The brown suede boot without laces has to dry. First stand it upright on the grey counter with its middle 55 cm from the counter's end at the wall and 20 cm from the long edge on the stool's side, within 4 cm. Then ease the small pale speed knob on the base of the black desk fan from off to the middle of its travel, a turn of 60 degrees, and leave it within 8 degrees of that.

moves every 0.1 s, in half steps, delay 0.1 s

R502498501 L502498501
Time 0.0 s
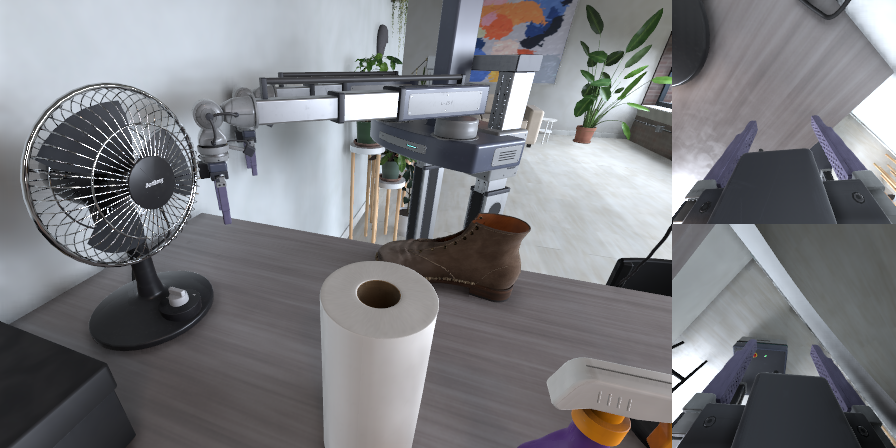C528 R424591525500600500458500591080e447528536 L428591433500600500458500591080e451528444

R502492501 L502492501
R502480501e500484500 L502480501e500484500
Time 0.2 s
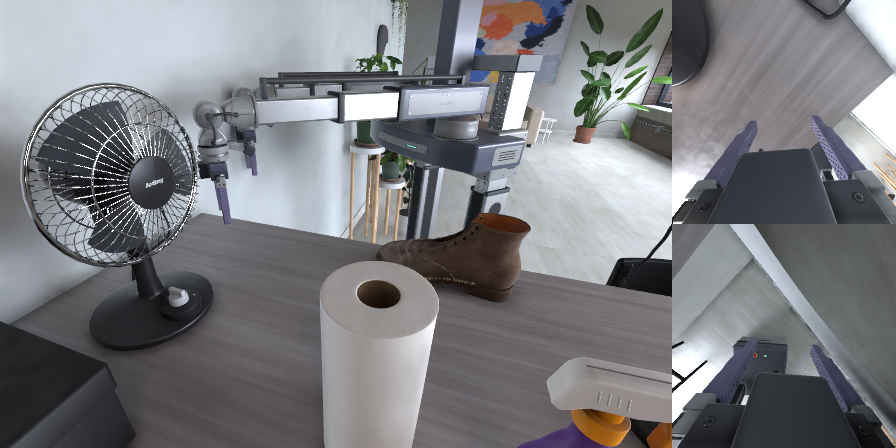C528 R424591525500600500458500591080e447528536 L428591433500600500458500591080e451528444

R500464500e500466500 L500464500e500466500
R500448500e500456500 L500448500e500456500
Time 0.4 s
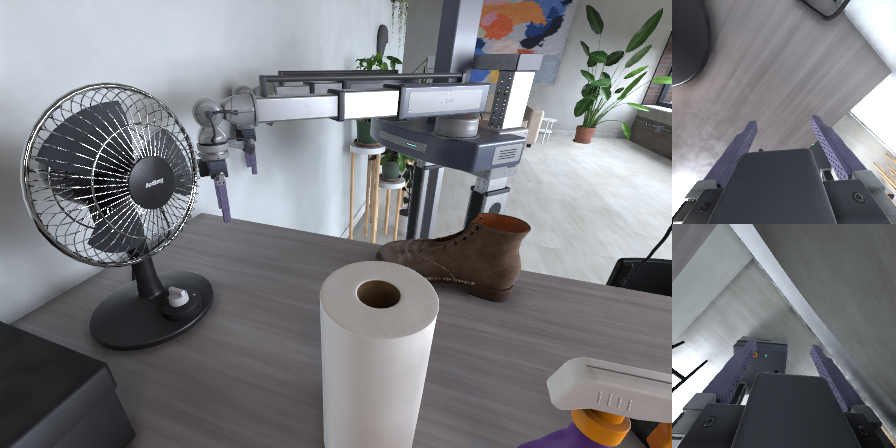C528 R424589525500600500458500591080e447527536 L428589433500600500458500591080e451527444

R503436500e500452500 L502436501e500452500
R503434500e502450501 L502434501e502450501
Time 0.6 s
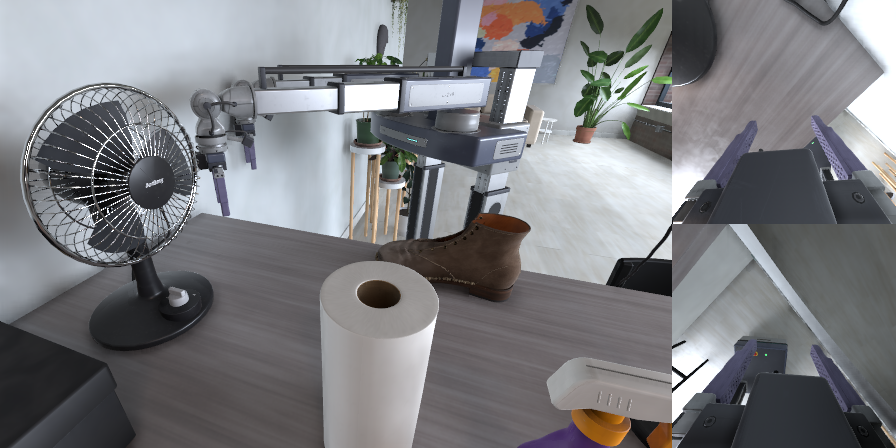C528 R424585525500600500458500591080e446523536 L428584433500600500458500591080e450523444

R503436500e500452500 L502436501e500452500
R500438500e500452500 L502436501e500452500
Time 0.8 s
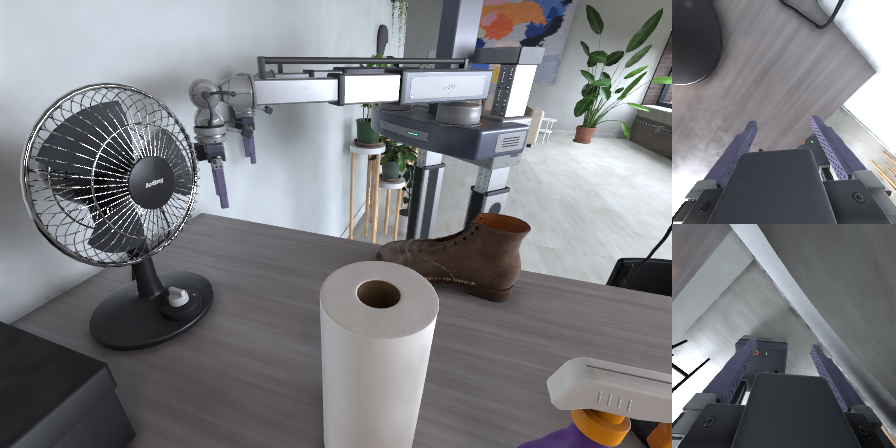C528 R424579525500600500458500591080e447518536 L428579433500600500458500591080e450518444

R502436501e500452500 L502436501e500452500
R502442501e500452500 L502442501e500452500
